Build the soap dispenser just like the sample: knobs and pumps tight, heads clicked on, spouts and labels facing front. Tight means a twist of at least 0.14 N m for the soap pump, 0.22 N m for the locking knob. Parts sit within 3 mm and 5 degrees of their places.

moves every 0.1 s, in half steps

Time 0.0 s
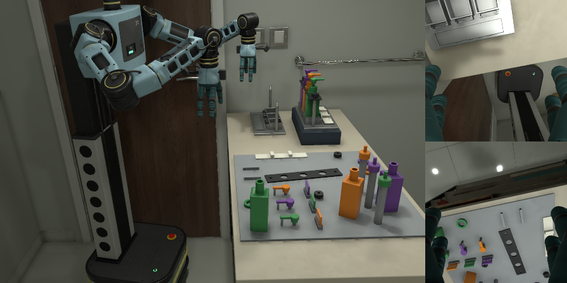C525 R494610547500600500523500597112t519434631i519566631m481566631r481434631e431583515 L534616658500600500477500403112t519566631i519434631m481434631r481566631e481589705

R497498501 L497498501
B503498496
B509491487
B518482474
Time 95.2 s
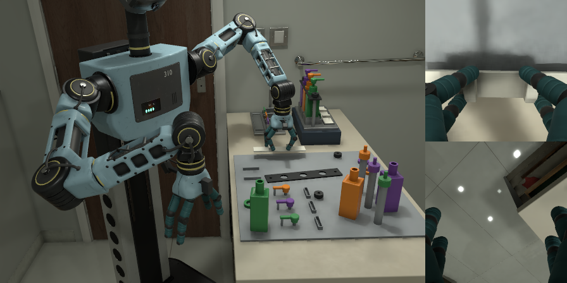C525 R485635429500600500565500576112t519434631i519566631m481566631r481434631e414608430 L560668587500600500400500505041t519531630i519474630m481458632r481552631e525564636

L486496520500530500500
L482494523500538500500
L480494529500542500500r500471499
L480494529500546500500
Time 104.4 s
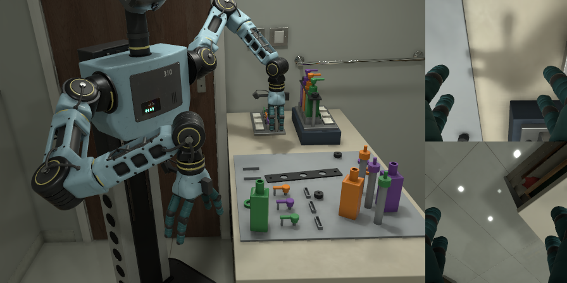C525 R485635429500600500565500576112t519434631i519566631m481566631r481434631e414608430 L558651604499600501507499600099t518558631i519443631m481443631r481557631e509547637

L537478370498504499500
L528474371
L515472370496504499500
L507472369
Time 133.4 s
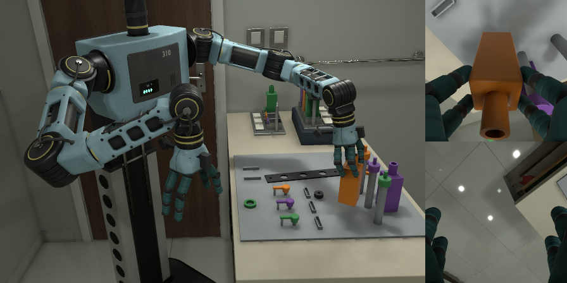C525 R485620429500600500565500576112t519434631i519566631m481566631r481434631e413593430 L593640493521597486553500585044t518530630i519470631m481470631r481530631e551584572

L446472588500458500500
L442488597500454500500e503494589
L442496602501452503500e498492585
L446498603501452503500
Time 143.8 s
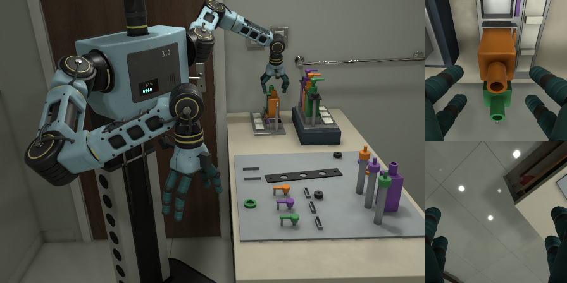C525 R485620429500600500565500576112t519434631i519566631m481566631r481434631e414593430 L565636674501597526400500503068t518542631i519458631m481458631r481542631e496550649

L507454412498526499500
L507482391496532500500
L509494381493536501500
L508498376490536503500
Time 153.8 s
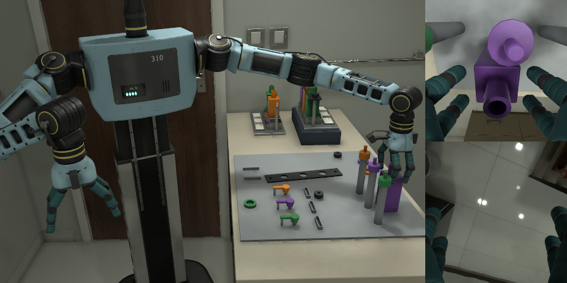C525 R427620418500600500593500536112t519434631i519566631m481566631r481434631e365593452 L626648496499600500499500600063t518540631i519461631m481461631r481539631e567582544

L497512501
L497512503
L497512503
L495512502
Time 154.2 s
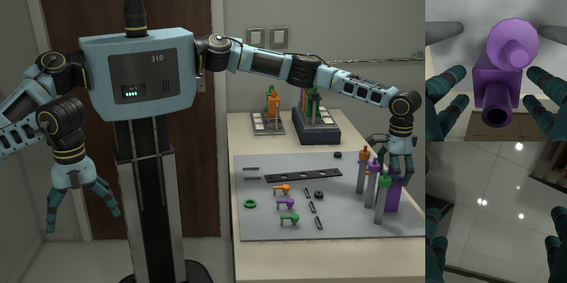C525 R427620418500600500593500536112t519434631i519566631m481566631r481434631e365593452 L626651496499600500499500600063t518540631i519461631m481461631r481539631e567583544

L495510502
hold
L497502501
hold
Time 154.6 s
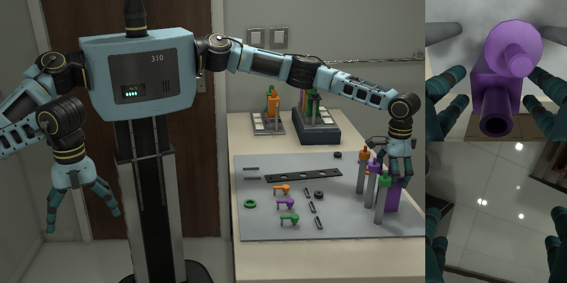C525 R427620418500600500593500536112t519434631i519566631m481566631r481434631e365593452 L626652496499600500499500600063t518540631i519461631m481461631r481539631e566584543

hold
hold
Lt500496500i500504500m500504500r500496500
Lt500495500i500505500m500505500r500495500
Lt500495500i500505500m500505500r500495500
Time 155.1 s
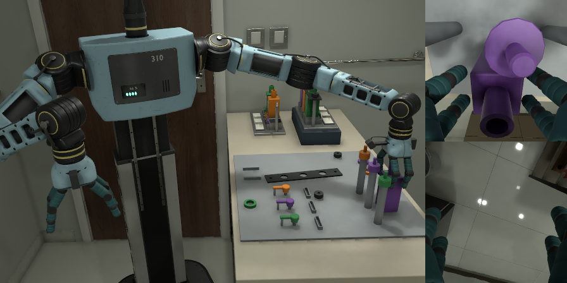C525 R427620418500600500593500536112t519434631i519566631m481566631r481434631e365593452 L626653496499600500499500600058t518537631i519463631m481463631r481537631e566584543

Lt500495500i500505500m500505500r500495500
Lt500495500i500505500m500505500r500495500
Lt500495500i500505500m500505500r500495500
Lt500500501i500505500m500505500r500495500
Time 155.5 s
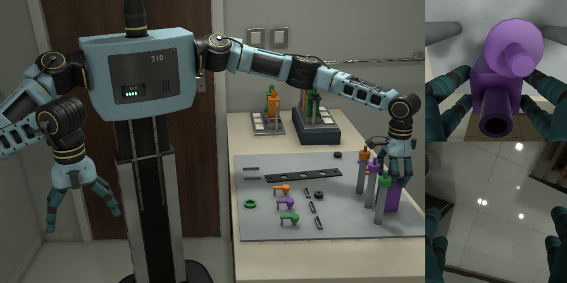C525 R427620418500600500593500536112t519434631i519566631m481566631r481434631e365593452 L626653496499600500499500600048t518532631i519468631m481468631r481532631e566584543

Lt500498500i500503500m500503500r500497500
Lt500490498i500515497m500515497r500485497
Lt500481495i500527492m500527492r500472492
Lt500477493i500533488m500533488r500466488
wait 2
L495482502t500479494i500533488
L495468502
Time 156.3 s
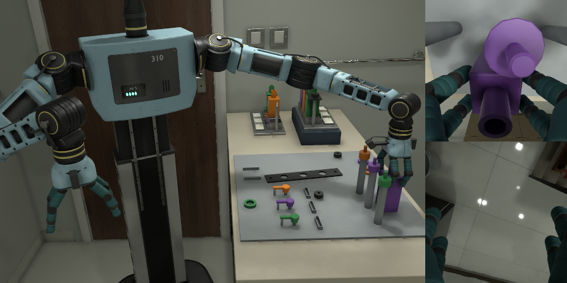C525 R427620418500600500593500536112t519434631i519566631m481566631r481434631e365593452 L626652496499600500499500600044t518530630i519470631m481470631r481530631e566584543

L495446502
L497430503
L499410504
L501396503e505462504
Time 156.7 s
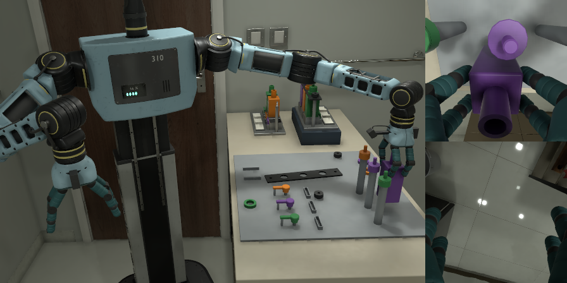C525 R427620418500600500593500536112t519434631i519566631m481566631r481434631e365593452 L626642496500600500499500600044t518530630i519470631m481470631r481530631e567580546

L499388502e506460500
L496388500e505460498
L493388501
L493388501
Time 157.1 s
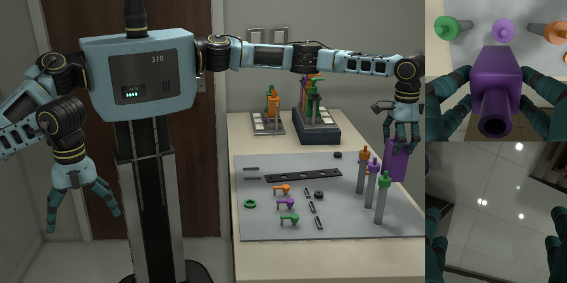C525 R427620418500600500593500536112t519434631i519566631m481566631r481434631e365594452 L626624496499600500499500600044t518530630i519470631m481470631r481530631e568574548

L490390509500498500500
L483400517500494500500
L460430536500484500500
L438460553500476500500
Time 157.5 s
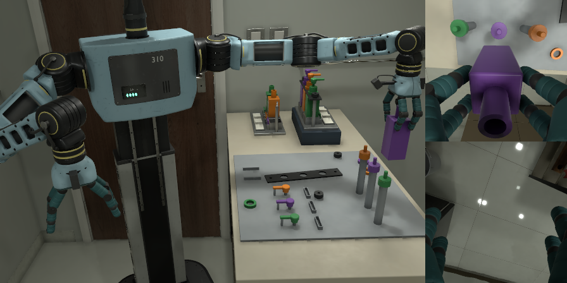C525 R427620418500600500593500536112t519434631i519566631m481566631r481434631e365594452 L625609498500600500497500600044t518530630i519470631m481470631r481530631e569569550

L420484567500472500500
L413492573500470500500
L408498573501468503500
L409500571500468504500
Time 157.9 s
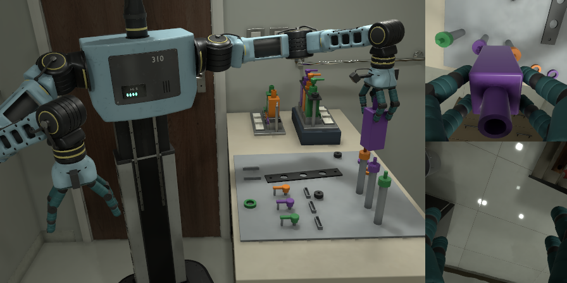C525 R427620418500600500593500536112t519434631i519566631m481566631r481434631e365594452 L611606510502600499478501598044t518530630i519470631m481470631r481530631e566567572

L410502570500468504500
L412502568500468504500
L416502566500470504500
L424500560499474504500
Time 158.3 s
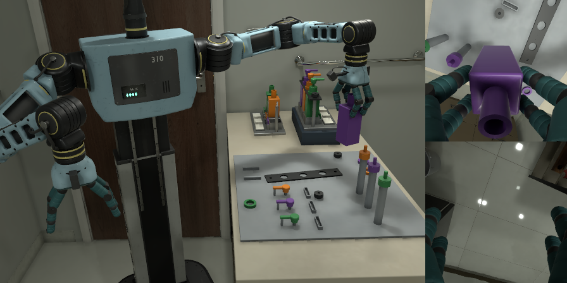C525 R427620418500600500593500536112t519434631i519566631m481566631r481434631e365594452 L597607521501600500461501592044t518530630i519470631m481470631r481530631e559561588

L438498548499480502500
L454496535499484502500
L470498520501490503500
L486498509
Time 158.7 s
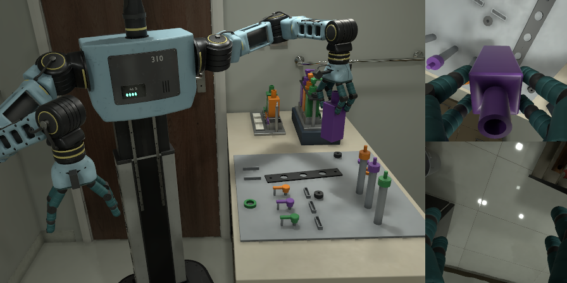C525 R427620418500600500593500536112t519434631i519566631m481566631r481434631e365594452 L589607528500600499452501587043t518530630i519470631m481470631r481530631e553559596

hold
hold
hold
hold
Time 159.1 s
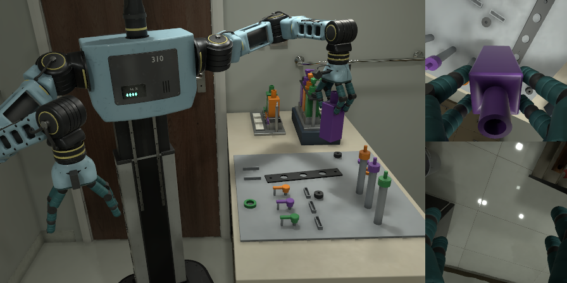C525 R427620418500600500593500536112t519434631i519566631m481566631r481434631e365594452 L588607528499600500451500587043t518530630i519470631m481470631r481530631e553559596

B499500503
B498501513
B496502528
B493502543
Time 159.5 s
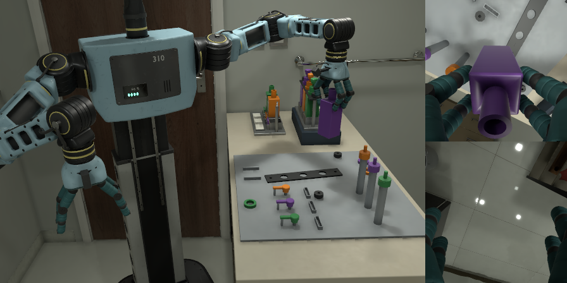C525 R434620418500600500591500541112t519434631i519566631m481566631r481434631e369594450 L589607537500600500446500584043t518530630i519470631m481470631r481530631e551558602

B491502555
B490503564
B489504571
B488504574
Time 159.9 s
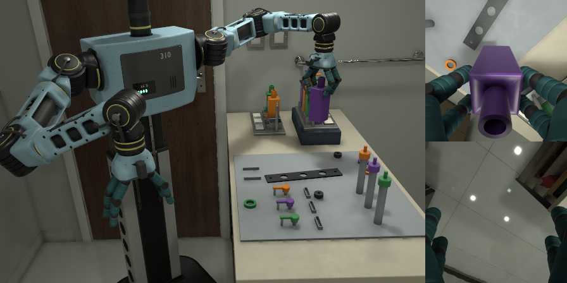C525 R459620425500600500581500558112t519434631i519566631m481566631r481434631e387594443 L588607572500600500431500572043t518530630i519470631m481470631r481530631e539558626

B488503574
B488503571
B489503564
B491503554
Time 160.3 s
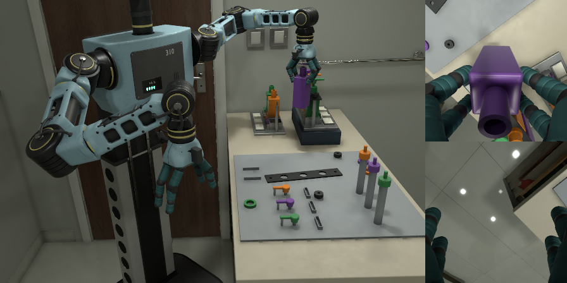C525 R480620435500600500570500572112t519434631i519566631m481566631r481434631e410594440 L581607603500600499419500559043t518530630i519470631m481470631r481530631e520558650

B494502542
B496501529
B498500514
hold
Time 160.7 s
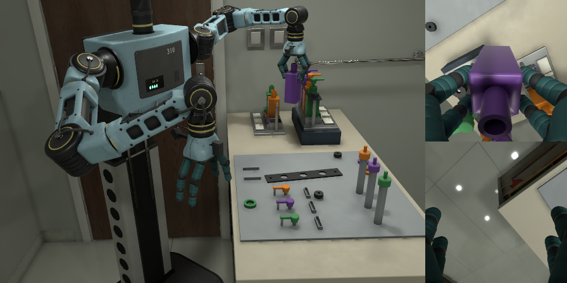C525 R491620442500600500563501578112t519434631i519566631m481566631r481434631e420594440 L575607618500600499414500551043t518530630i519470631m481470631r481530631e510559659

hold
hold
hold
L492498514500496500500
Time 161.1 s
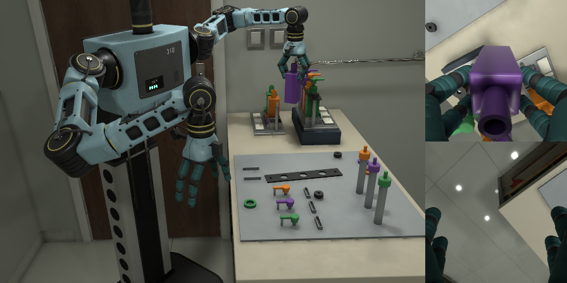C525 R490620441500600500563500578112t519434631i519566631m481566631r481434631e420594440 L575607617500600500414500551043t518530630i519470631m481470631r481530631e510559659

L490500526500490500500
L484502545500484500500
L482502562500478500500
L477504573500474500500
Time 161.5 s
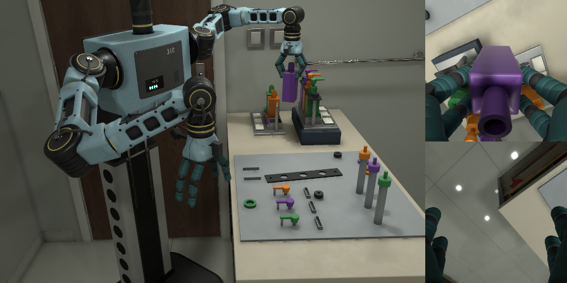C525 R490620441500600500563500578112t519434631i519566631m481566631r481434631e419594440 L573608625499600499409500542043t518530630i519470631m481470631r481530631e506557660

L476504581500470500500
L474506582500468500500
L473504584502468501500
L474504582503470499500
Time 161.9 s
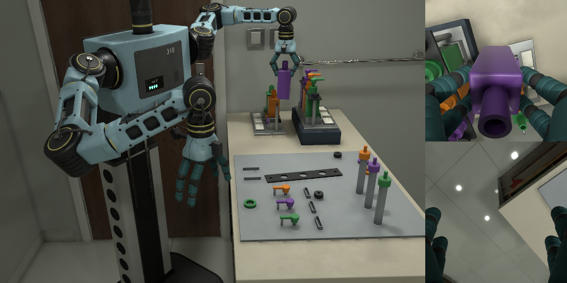C525 R490620441500600500563500578112t519434631i519566631m481566631r481434631e420594440 L569609639500600499403500525043t518530630i519470631m481470631r481530631e497555662

L474504582503470499500
L474506582500470500500
L473510580500470500500e466504504
L478526567500474500500
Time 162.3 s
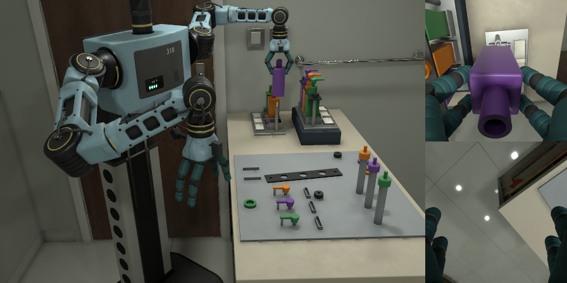C525 R490620441500600500563500578112t519434631i519566631m481566631r481434631e420594440 L566611653500600499400500508043t518530630i519470631m481470631r481530631e490555662

L483546549502482501500
L490566526502490501500
L494576510
L496582500
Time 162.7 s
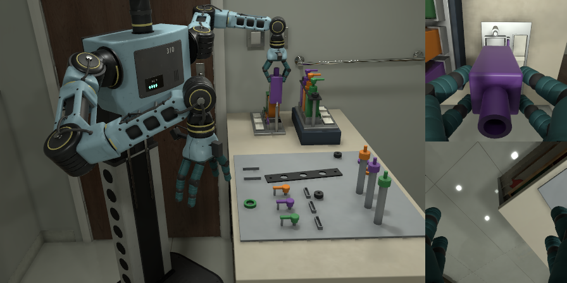C525 R490620441500600500563500578112t519434631i519566631m481566631r481434631e420593440 L564623658499600499400499502043t518529630i519470631m481470631r481529631e488556663

L494582498
L493580497
L494574498
L496560499
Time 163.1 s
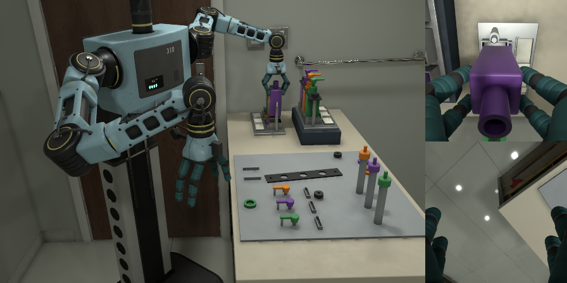C525 R490620441500600500563500578112t519434631i519566631m481566631r481434631e419593440 L564637658499600500400499502043t518529630i519470631m481470631r481529631e491558663

L498542499e508516501
L498522499e504512501
L496508499
hold
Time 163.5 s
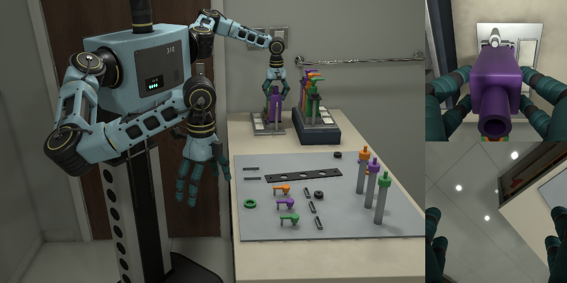C525 R490620441500600500563500578112t519434631i519566631m481566631r481434631e419593440 L564642658500600500400500502043t518529630i519470631m481470631r481529631e492560663

hold
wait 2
L499496502
L501498503
L501498503
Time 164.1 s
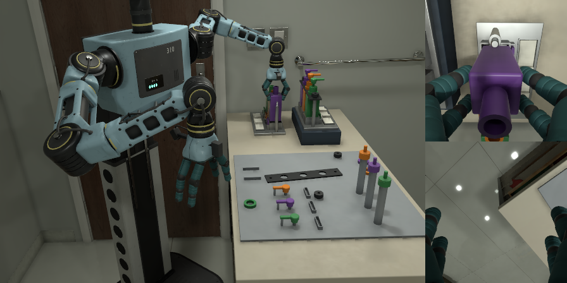C525 R490620441500600500563500578112t519434631i519566631m481566631r481434631e419593440 L564642658500600500400500502043t518529630i519470631m481470631r481529631e492561663

L501498503
L499498502501502498500
L498500499
L498500499
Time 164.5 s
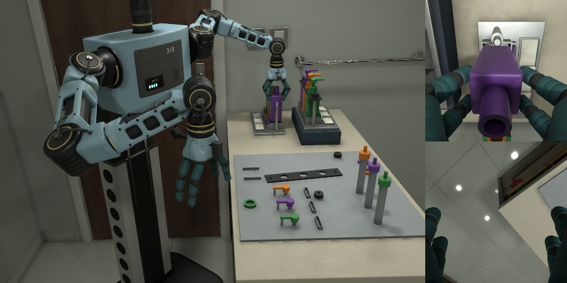C525 R490620441500600500563500578112t519434631i519566631m481566631r481434631e419593440 L565642658500600500400500502043t518529630i519470631m481470631r481529631e493561663

L498500499t500480495
L498500499
L496502499
L496502500
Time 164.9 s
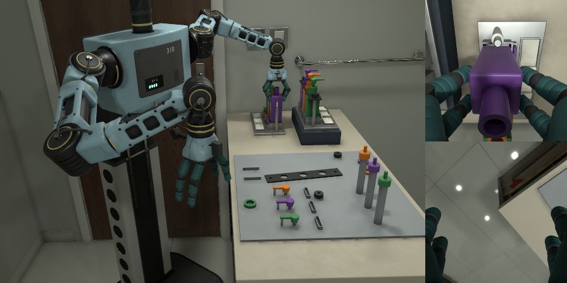C525 R490620441500600500563500578112t519434631i519566631m481566631r481434631e419593440 L565643658500600500400500503043t518529630i519470631m481470631r481529631e493561663

L496502500
L497504501
L497506501
L497508501
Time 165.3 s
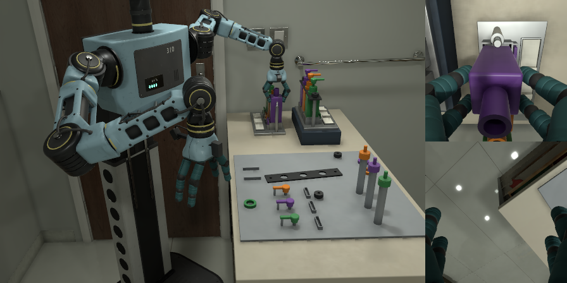C525 R490620441500600500563500578112t519434631i519566631m481566631r481434631e419593440 L565644658500600500400500503043t518529630i519470631m481470631r481530631e493561663

L497510501
L498512499
L498512499
L498512499
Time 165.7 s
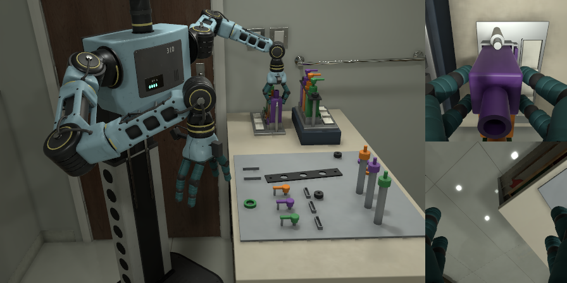C525 R490620441500600500563500578112t519434631i519566631m481566631r481434631e419593440 L565647658500600500400500502043t518529630i519470631m481470631r481530631e494561663

L498510499
L498510499
L497510501
L497510501
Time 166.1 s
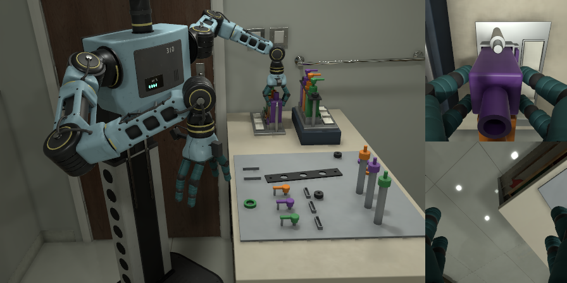C525 R490620441500600500563500578112t519434631i519566631m481566631r481434631e419593440 L565649658500600500400500502043t518529630i519470631m481470631r481530631e495562663

L497510501
L498508499
L498506499
L498504499
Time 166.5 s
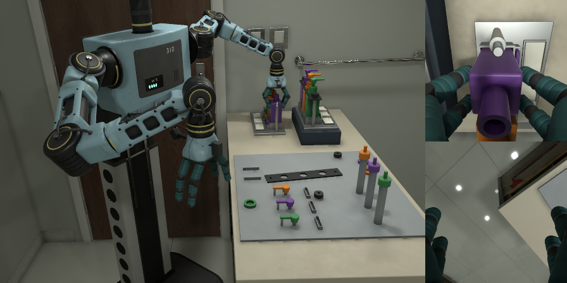C525 R490620441500600500563500578112t519434631i519566631m481566631r481434631e419593440 L565651658500600500400500502043t518529630i519470631m481470631r481530631e496562663

L497502501
hold
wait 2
L498500499500500500500t500490498i500518495m500517495r500483495
Lt500501500i500501500m500501500r500501500
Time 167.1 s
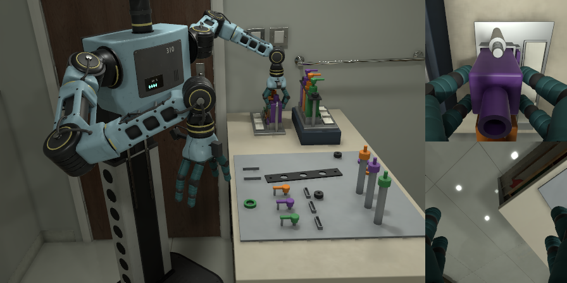C525 R490620441500600500563500578112t519434631i519566631m481566631r481434631e419593440 L565652658500600500400500502044t518530630i519470631m481470631r481530631e496562663

Lt500502500i500498500m500498500r500502500
Lt500504500i500496500m500496500r500504500
Lt500509500i500489500m500489500r500510500
Lt500512500i500488500m500488500r500512500
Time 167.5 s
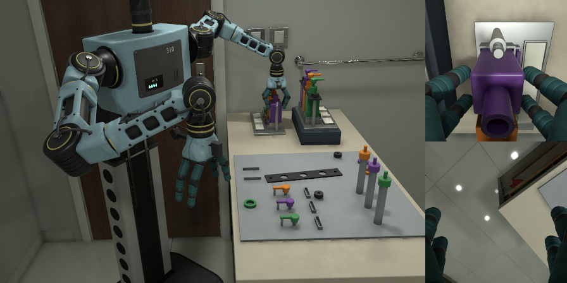C525 R490620441500600500563500578112t519434631i519566631m481566631r481434631e419593440 L565652658500600500400500502057t518537631i519464631m481464631r481537631e496562663

Lt500509500i500492500m500492500r500509500
Lt500503501r500504500
hold
Lt500499500r500499500
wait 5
L497484501
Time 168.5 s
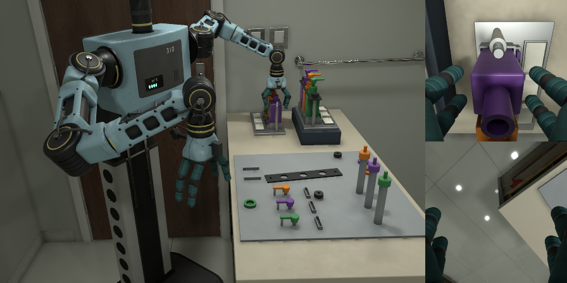C525 R490620441500600500563500578112t519434631i519566631m481566631r481434631e419593440 L565652658500600500400500502068t518542631i519458631m481458631r481542631e496562663

L497468501
L497446501
L496428499
L498412488500504500500e476488501
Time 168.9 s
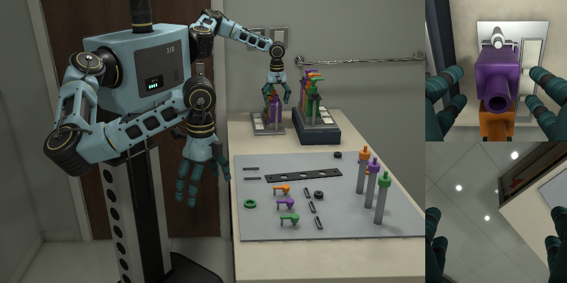C525 R490620441500600500563500578112t519434631i519566631m481566631r481434631e419593440 L565644658500600500400500502068t518542631i519458631m481458631r481542631e494560663

L500410472500510500500
L507436440500522500500
L512470410500532500500
L515494387499538502500
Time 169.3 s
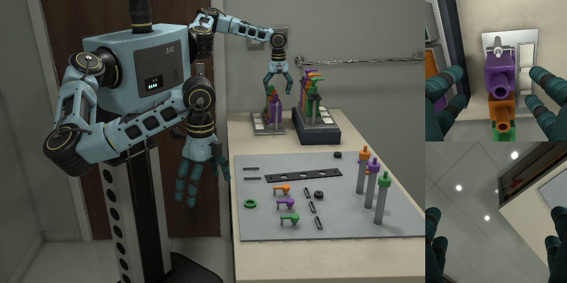C525 R490620441500600500563500578112t519434631i519566631m481566631r481434631e420593440 L566633652500600500400500510068t518542631i519458631m481458631r481542631e493559663

L516504379499540502500
L515508377498542499500
L514512374498544499500
L511518375498544499500e569520482
